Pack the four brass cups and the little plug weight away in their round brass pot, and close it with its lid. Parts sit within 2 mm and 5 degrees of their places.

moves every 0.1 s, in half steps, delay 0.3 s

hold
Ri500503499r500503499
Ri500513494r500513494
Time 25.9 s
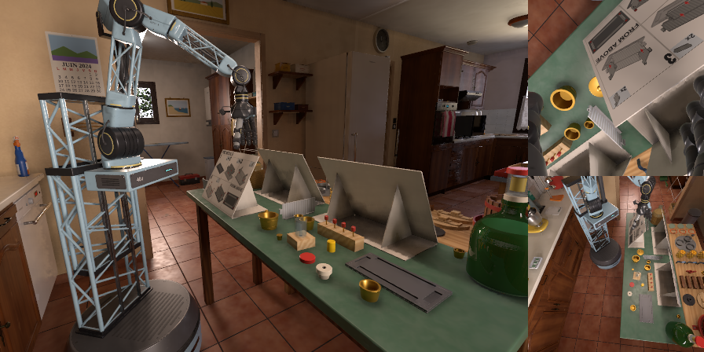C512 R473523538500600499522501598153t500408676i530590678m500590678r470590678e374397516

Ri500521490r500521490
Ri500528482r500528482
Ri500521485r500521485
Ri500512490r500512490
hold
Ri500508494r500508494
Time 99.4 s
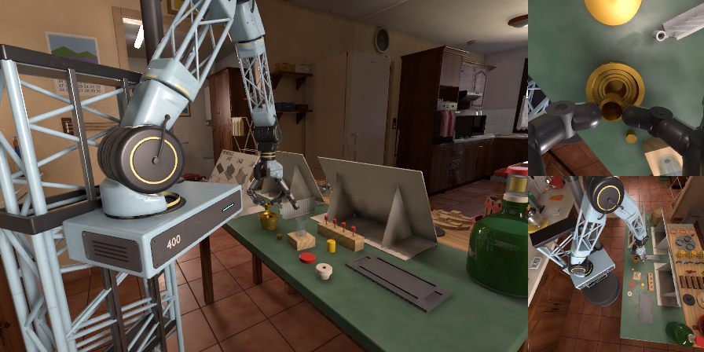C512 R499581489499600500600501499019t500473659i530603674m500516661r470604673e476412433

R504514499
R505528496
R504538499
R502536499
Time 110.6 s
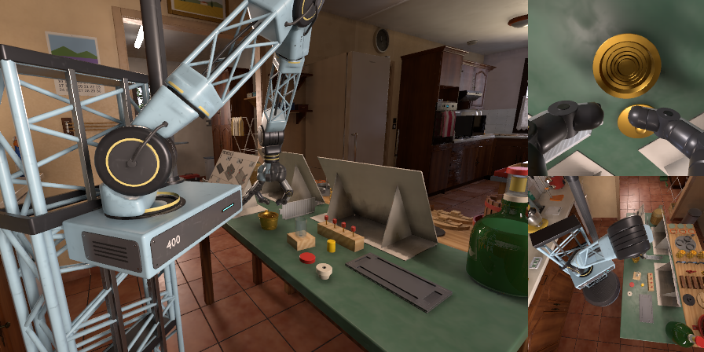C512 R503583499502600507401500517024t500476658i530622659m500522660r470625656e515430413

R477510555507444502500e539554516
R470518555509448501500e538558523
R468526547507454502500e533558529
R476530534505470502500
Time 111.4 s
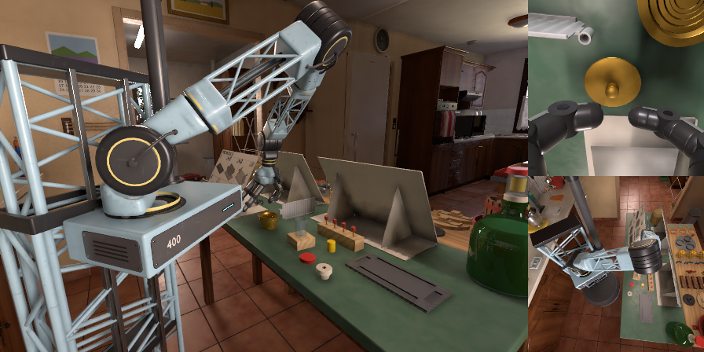C512 R495589519492599514415500447024t500475658i530622659m500522660r470625657e531452420

R500500500
R502502499
R503512501
R503524503t500501500i500503497m500499501
R501534504t500502499i500502498m500498499r500499501
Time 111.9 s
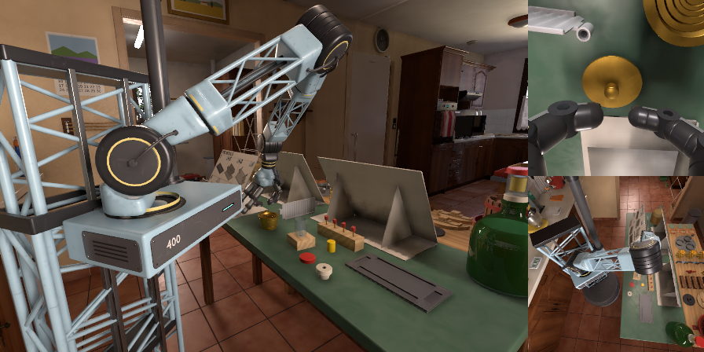C512 R495591519491599515416500446024t500475658i530622659m500522660r470625657e532454421

R501536502t500502500i500503497m500499500r500499500
R499532503t500505500i500503497m500496500
R499524503m500496500
R500512500t500504500m500495500r500503497
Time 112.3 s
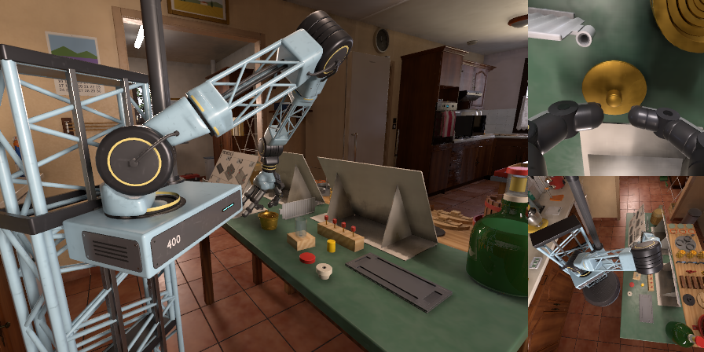C512 R495595520491599515416500446023t500476658i530621660m500522660r470625657e533457423

Rt500498500m500495500
Rm500499501
R500500500t500504497i500502498m500493496r500503497
Rt500511494i500499501m500485490r500499500
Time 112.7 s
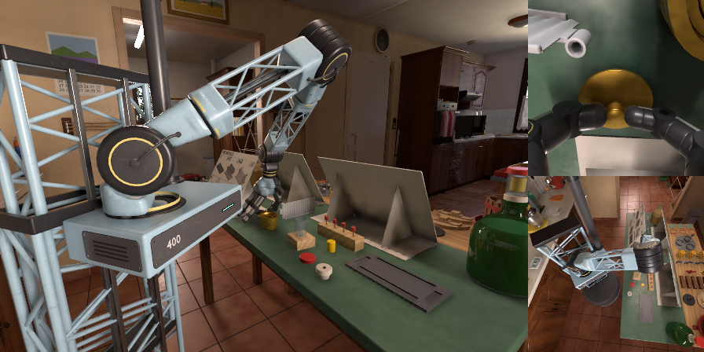C512 R495601520491599515416500446015t500480658i530621661m500518660r470619662e534459426

R500500500t500515492i500495504m500479486r500495504
Ri500493505m500480488r500494505
Rt500513493i500492506m500480488r500495503
R499492498i500492506r500497502
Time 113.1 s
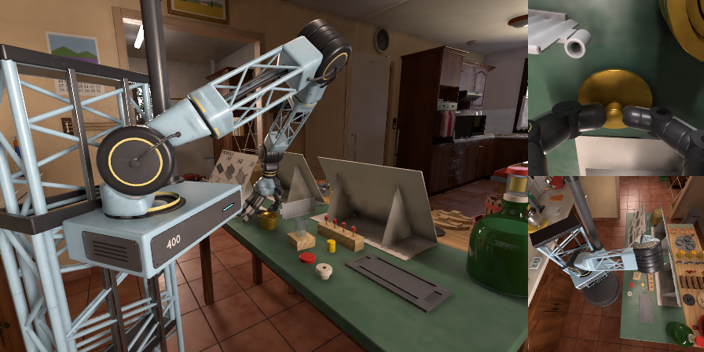C512 R495601520491599515416500446012t500480657i530619662m500515659r470618663e534459426

R501482497t500513493i500492505r500497502
R501468497i500495503m500479488r500493504
R499458496i500498501r500494504
R497458499i500496502
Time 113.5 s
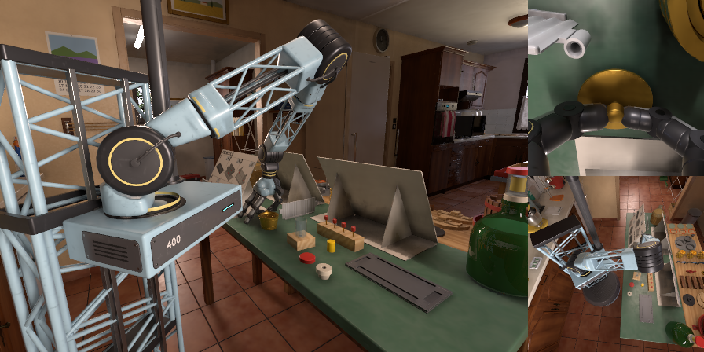C512 R495601520491599515416500446010t500481657i530612668m500515658r470610669e534459426

R498466501r500496502
R498480501i500495503r500499501
Ri500496502r500499500
Ri500496502r500499500
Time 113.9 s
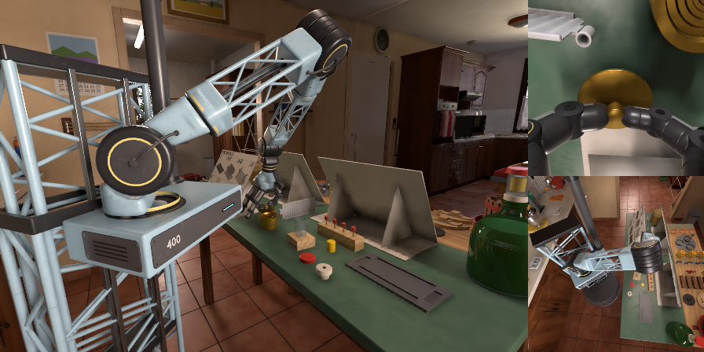C512 R495593520491599515416501446010t500481657i530606671m500515659r470605672e532455423

Ri500498501r500501499
R499494498i500498501r500498501
R500480494i500498501r500496502e500494487
R499462485r500496502e497482473
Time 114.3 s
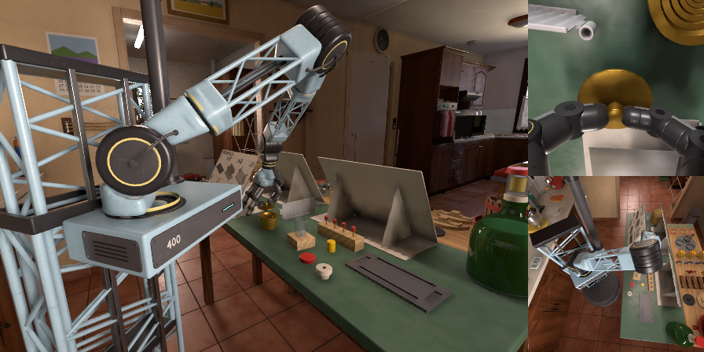C512 R495591520491599515416501446010t500481657i530600674m500515659r470602673e532454422

R503448461500506500500e489460451
R509442433500512500500i500499500r500498501e479442429
R511450411500518500500e473436416
R509460404497520499500e467438416
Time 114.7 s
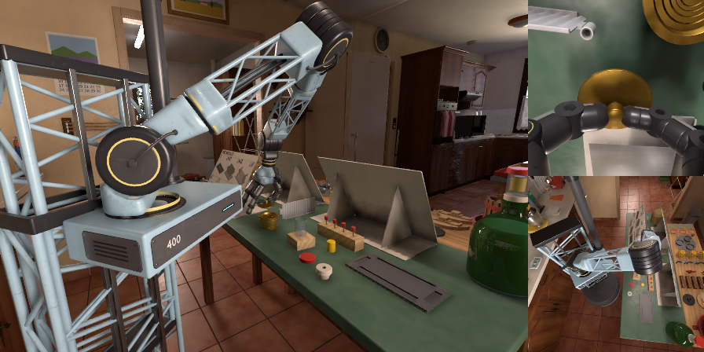C512 R495587519491599515416500446010t500481657i530598675m500515659r470599675e532452419

R506466409496522499500i500498501e462440427
R503470423496520499500e461448442
R502494451496512499500
R503518478496506501500
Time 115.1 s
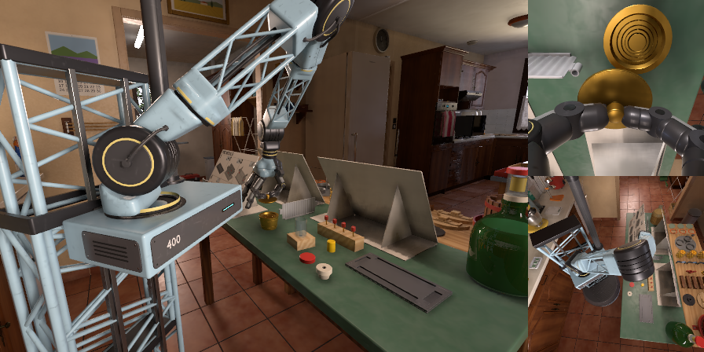C512 R497577502494599515410501457010t500481657i530597675m500515659r470598675e526438402

R502520495
hold
hold
hold
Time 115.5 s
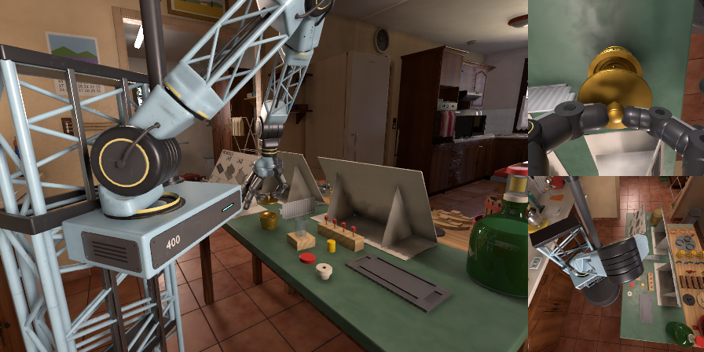C512 R498576490496599514406501466010t500481657i530595676m500515659r470598675e521432395

hold
hold
R501516502
R500536506
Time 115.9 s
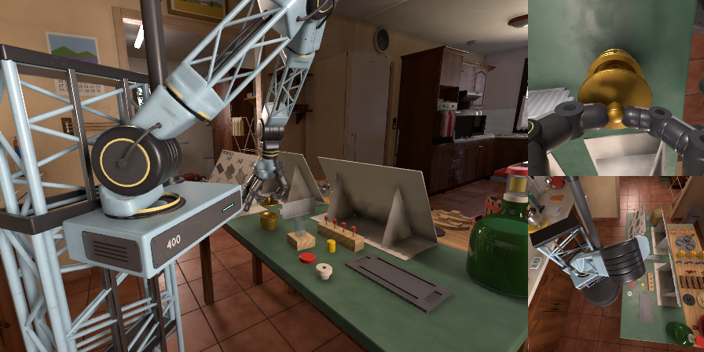C512 R498577490495599513406500467010t500481657i530595676m500515659r470598675e522432395

R499546504
R500544500
R499536498
R498526501
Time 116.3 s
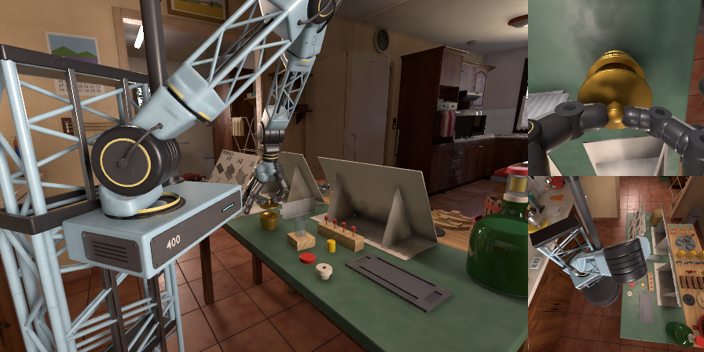C512 R498581491495599513406500467010t500481657i530595676m500515659r470598675e523434398

R498512501
hold
R499500498499500498500
hold
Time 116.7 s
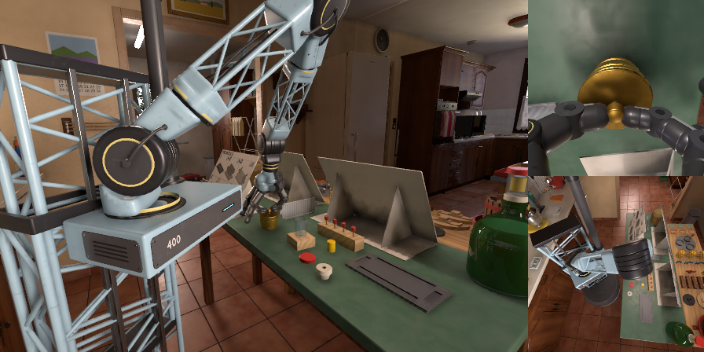C512 R498589491495599513406500467010t500482657i530595676m500515659r470598675e526438404

hold
R500504500t500510495m500484492r500499500
R500506500t500503499m500494498
Rt500499500m500499500r500501500
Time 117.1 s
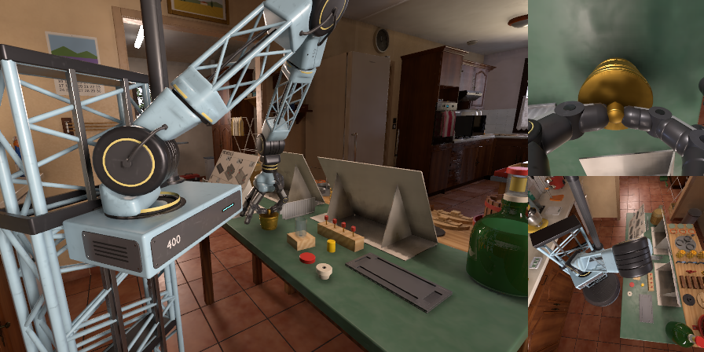C512 R498589491496599513406501467010t500482657i530595676m500515659r470598675e525437405

Rm500500501r500501500
Rt500499500m500501500
R500500500m500499500
R502490499t500498500m500501500
R502474499t500494501i500507497m500506500r500506497
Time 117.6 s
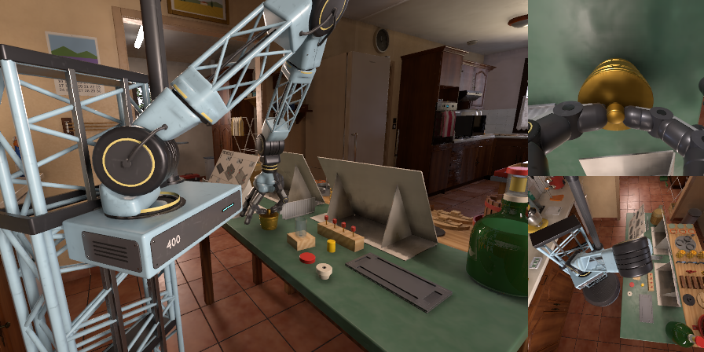C512 R498590491496599513406501467013t500480657i530595676m500516659r470598675e525438405

R502444499t500489501i500517491m500512500r500514491
R500420500t500487502i500522486m500515500r500515491e482470447
R501408502t500488501i500519487m500513501r500514491
R501408502t500491502i500514489m500509502r500514490
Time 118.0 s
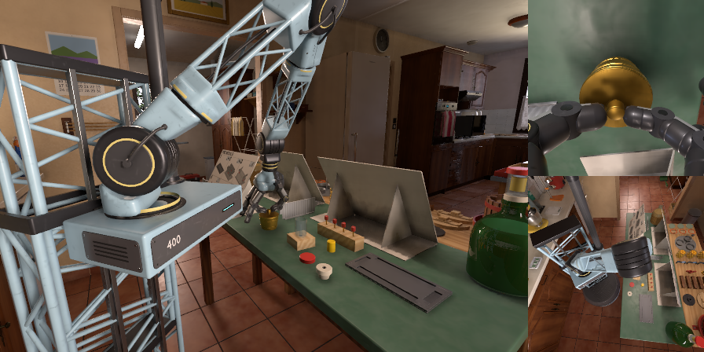C512 R498587491496599513406501467017t500478657i530596676m500518659r470599675e524436403

R499428503i500509493
R498454501i500505495
R498478501r500505496
Ri500501499r500505496
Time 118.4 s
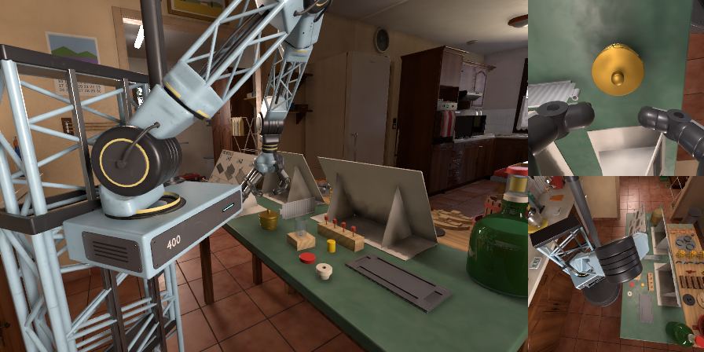C512 R498569491496599513406501467044t500465658i530619662m500533660r470617664e519429392

Ri500505496
Ri500505496
hold
Rr500502498
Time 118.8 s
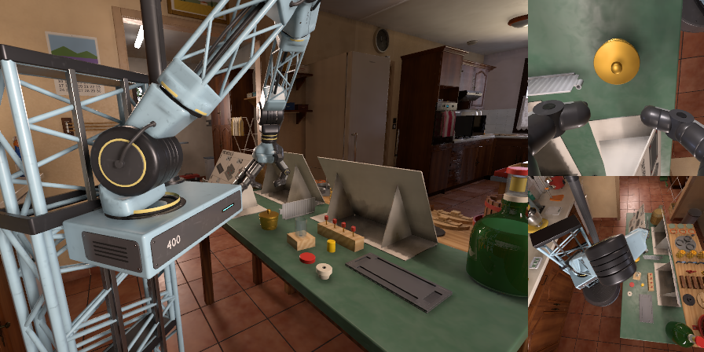C512 R498562491496599513406501467050t500462659i530620661m500535661r470623659e517427389

hold
hold
hold
Rr500503497
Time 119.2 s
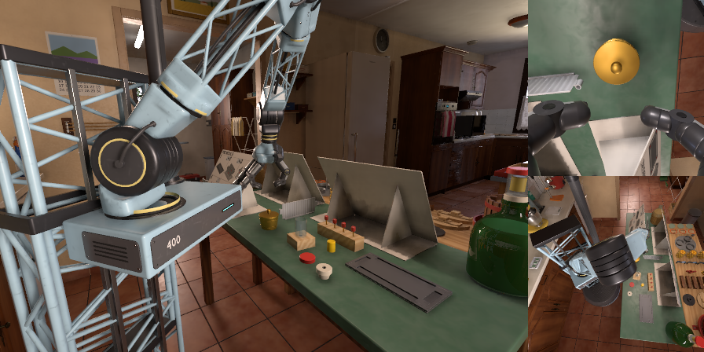C512 R498562491496599513406501467049t500462660i530624658m500535661r470623659e517427389

hold
hold
hold
hold
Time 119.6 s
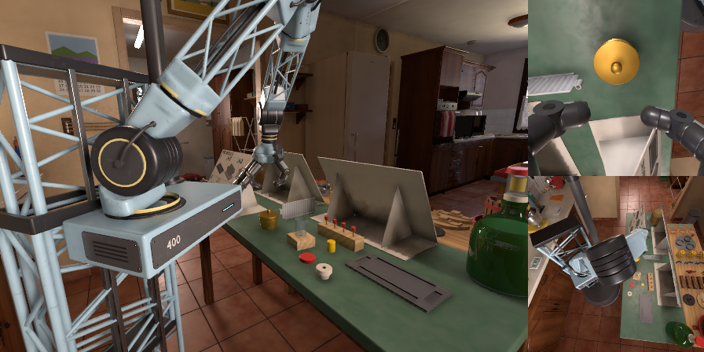C512 R498563491496599513406501467049t500462660i530623658m500535661r470623659e517427389

hold
hold
hold
hold
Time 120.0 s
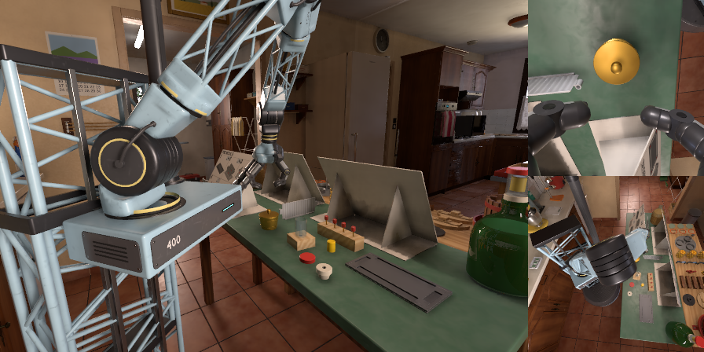C512 R498563491496599513406501467049t500462660i530623658m500535661r470623659e517427389

done
